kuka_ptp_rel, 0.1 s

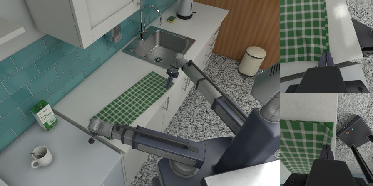R joints -12 144 145 19 -98 68, 672 45 16, -21 29 -93, -81 -58 0, 2. L joints 59 37 36 20 -98 -112, 342 505 17, 22 -30 -93, -81 -59 0, 4. Torso joints 658. Camera -328 482 1123, 66 -15 -74, -22 -98 0

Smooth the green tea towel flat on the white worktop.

R: GRIP(7.0)
L: PTP_REL {A1 0.86, A2 0.8, A3 0.8, A4 0.15, A5 -0.25, A6 -0.69}
L: GRIP(7.0)
